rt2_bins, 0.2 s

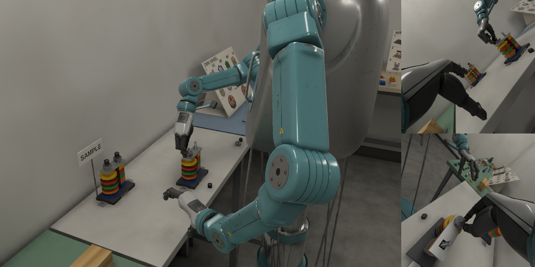R 363 -12 125, 0 2 -100, 0 100 2, 0, tips 8 37 122, 17 54 123, 7 45 63. L 274 250 82, 55 -33 -77, -66 40 -64, 96, tips 15 12 123, 21 -106 124, 4 -106 125. Base. Camera -36 970 710, 30 -85 -44, -94 -33 0

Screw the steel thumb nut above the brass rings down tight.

0 128 128 128 128 128 128 224 127 116 130 126 143 130 127 127 135 128 128 128 128 128 128 0 128 128 128 128 128 128 128 128 128 128 128 128
